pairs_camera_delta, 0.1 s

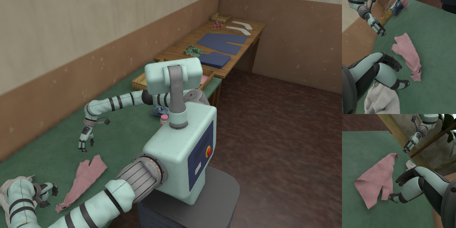R -420 170 1255, -2 80 60, -47 52 -71, 34, tips 12 16 105, 17 63 106, 3 63 106. L -506 359 1043, -2 80 60, -17 59 -79, 36, tips 13 -15 104, 17 -64 105, 4 -64 105. Base. Camera 1016, 2 -80 -60

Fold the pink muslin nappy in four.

R: position x=-1 y=+0 z=+0 grip=-1 thumb thumb_x=+0 thumb_y=+0 thumb_z=+0 index index_x=+0 index_y=+0 index_z=+0 middle middle_x=+0 middle_y=+0 middle_z=+0 | L: position x=+7 y=-8 z=+11 rotation rx=+0.1 ry=+0.1 rz=-0.1 grip=-1 thumb thumb_x=+0 thumb_y=+0 thumb_z=+0 index index_x=+0 index_y=+0 index_z=+0 middle middle_x=+0 middle_y=+0 middle_z=+0 | base forward=+1 left=+13 turn_left=+0.0
